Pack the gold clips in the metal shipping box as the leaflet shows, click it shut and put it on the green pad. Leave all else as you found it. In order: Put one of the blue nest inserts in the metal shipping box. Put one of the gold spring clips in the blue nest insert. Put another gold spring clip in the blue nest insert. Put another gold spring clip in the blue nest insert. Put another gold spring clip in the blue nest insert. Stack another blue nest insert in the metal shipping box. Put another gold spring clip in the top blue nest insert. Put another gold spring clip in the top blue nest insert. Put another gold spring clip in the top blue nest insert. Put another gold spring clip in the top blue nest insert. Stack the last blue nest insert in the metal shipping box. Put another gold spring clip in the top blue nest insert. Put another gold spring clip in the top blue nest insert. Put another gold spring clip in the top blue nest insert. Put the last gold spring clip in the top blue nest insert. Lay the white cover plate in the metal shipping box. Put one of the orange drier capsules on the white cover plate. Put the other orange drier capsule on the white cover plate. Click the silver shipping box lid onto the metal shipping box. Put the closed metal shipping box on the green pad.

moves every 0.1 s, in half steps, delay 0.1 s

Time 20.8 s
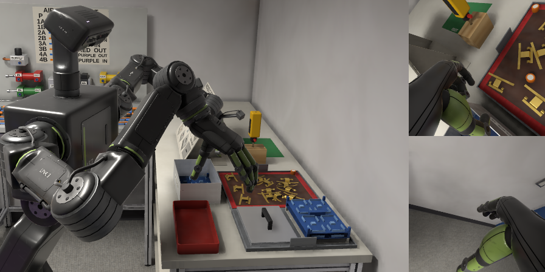C519 R513598468500600500597500476096t515488623i521606624m504606625r487607622l472604602e456591418 L527659664507600493487494401029t516485608i516424608m506457575r490460566l479461559e448587665

L538514540518432487500t501489497i501510499
L527530530518446487500t501492499i501505500
L511548517512468490500t500498500i500504500
L497558505506486494500i500502500
L491556500t500501500
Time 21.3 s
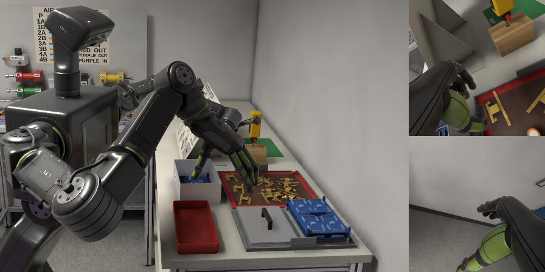C519 R513598468500600500597500476096t515488623i521606624m504606625r487607622l472604602e456591418 L533670671515599506522503402017t517477607i517432608m506457575r490460566l479461559e460601662

L490552497t500497500
L493540496t500496499i501504498m500500499r500500499
L496526498t500497500i500500499m500500499r500499500
L498510499t500497499i500503499r500500499
Lt501500500i499498501m500500501r500500501
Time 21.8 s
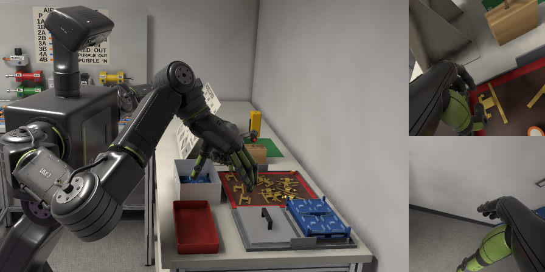C519 R513598468500600500597500476096t515488623i521606624m504606625r487607622l472604602e456591418 L532680670515599507522503403013t517473606i517434607m506457574r490460566l479461559e462604661

Li500499501
Lt500501501
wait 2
L506516497498500517500
L514534494495500531500e547548471
L513536493495500522500
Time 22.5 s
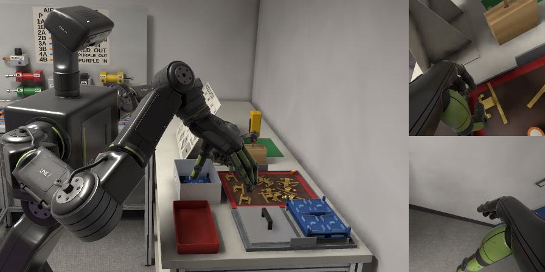C519 R513598468500600500597500476096t515488623i521606624m504606625r487607622l472604602e456591418 L532682670507600505522503402014t517474607i517433608m506457575r490460566l479460559e467610658

L504526497498500508500
L496514498
hold
L496496500
hold
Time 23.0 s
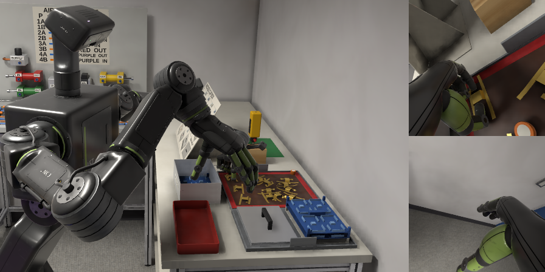C519 R513598468500600500597500476096t515488623i521606624m504606625r487607622l472604602e456590418 L533688669499600503521503402014t517474607i517433608m506457575r490460566l479460559e469612657

hold
hold
hold
L498498499500502500500t500495500i500505500
hold
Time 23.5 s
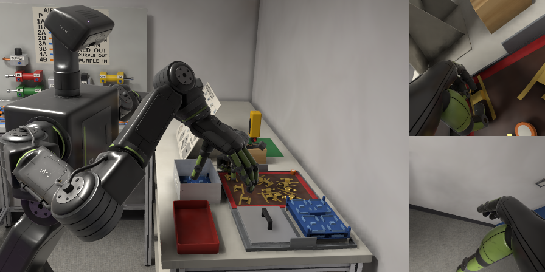C519 R513598468500600500597500476096t515488623i521606624m504606625r487607622l472604602e456590418 L534688670499600503521503402013t517473607i517434608m506457575r490460566l479460559e469612657

Li500505500
Li501505500
Lt501499500i501505500
Lt500498500i500503500
Lt500500499i500501499m500500499r500500499
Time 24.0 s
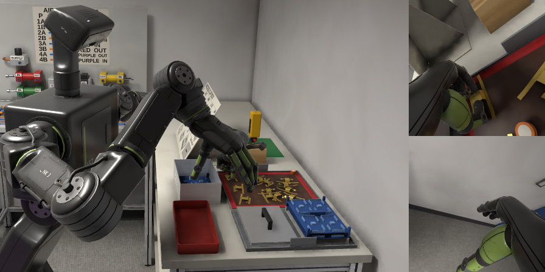C519 R513598468500600500597500476096t515488623i521606624m504606625r487607622l472604602e456590418 L533688670499600503521503402005t518469607i518440608m506457575r490460566l479460559e469612657

Lt500500498i500501498m500500497r500500497l500500498
Lt500498498i500504498
L498496499i500503499m500500497r500500497l500500497
L498494499m500500497r500500497
L498492499t500499500m500500497l500500498
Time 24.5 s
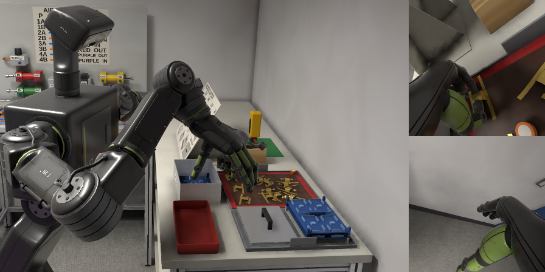C519 R513598468500600500597500476096t515488623i521606624m504606625r487607622l472604602e456590418 L534687670499600503521503402004t517468606i518441608m506456571r490460563l479460556e469612657

L498488499r500499498
L498474499
L499452497
L502422496
L498402490
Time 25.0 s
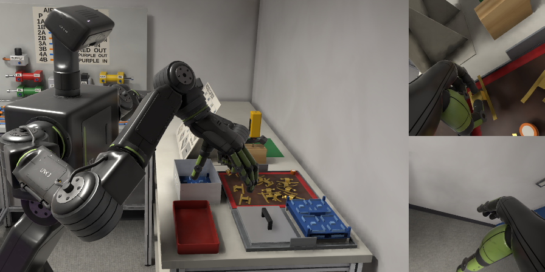C519 R513598468500600500597500476096t515488623i521606624m504606625r487607622l472604602e456590418 L534677670499600503521503402004t517468606i518441608m506457569r490459561l479460555e467608658

L475410457498500495500
L446434422498502487500
L423464398496504482500
L409488386494504481500
L406502382493504483500
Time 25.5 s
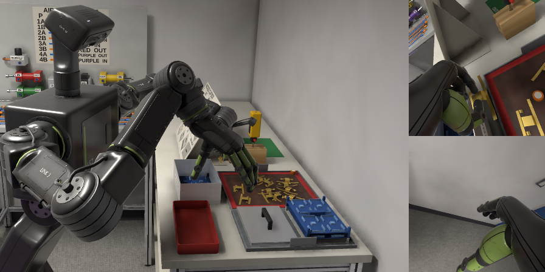C519 R513598468500600500597500476096t515488623i521606624m504606625r487607622l472604602e456590418 L520662648512599501518499402004t517468606i518441608m506457569r490459561l479460555e457596663

L416510390494504486500
L442534417494502490500
L473558445497500494500
L495570466
L505566482498500499500
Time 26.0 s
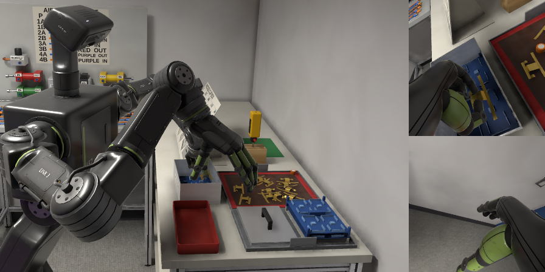C519 R513598468500600500597500476096t515488623i521606624m504606625r487607622l472604602e456590418 L509675628521598498516495401004t517468606i518441608m506457569r490459561l479460555e461603662

L504548493
L499530497
L496514498
hold
hold
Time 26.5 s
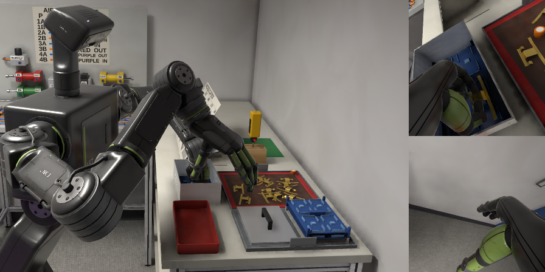C519 R513598468500600500597500476096t515488623i521606624m504606625r487607622l472604602e456590418 L509682628522598497516494401004t517468606i518441608m506457569r490459561l479460555e462607661

hold
L499506497
L498516495500498500500
L496514495
L493506496
L493502496499500506500e509498496
